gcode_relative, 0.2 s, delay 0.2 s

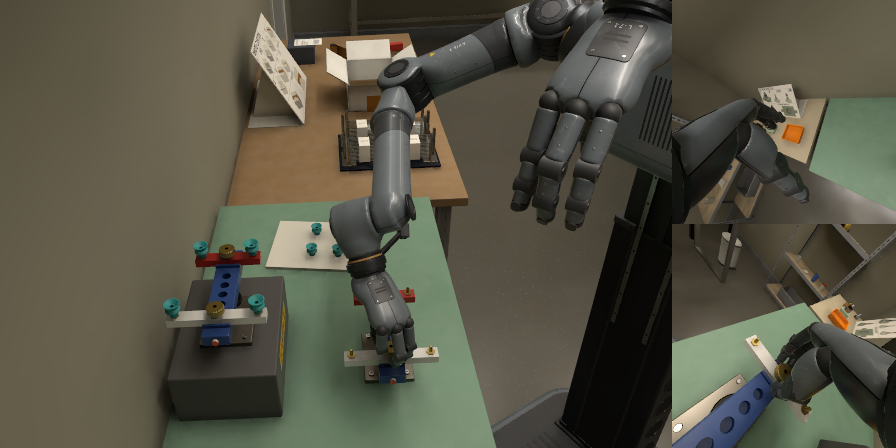R 554 -63 110, 0 0 -100, 14 99 0, 31, tips 17 23 124, 26 70 125, 6 70 124, -13 40 66. L 573 217 589, 0 1 -100, -95 -31 0, 96, tips 17 13 122, 29 -106 123, 6 -107 125, -18 -107 121. Base. Camera 982 519 875, -40 -71 -58, -85 52 -4

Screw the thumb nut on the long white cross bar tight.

T1 G91 G1 X0.1 Y-1.2 Z-0.6 A0.3 B-0.3 C21.9 S31.1
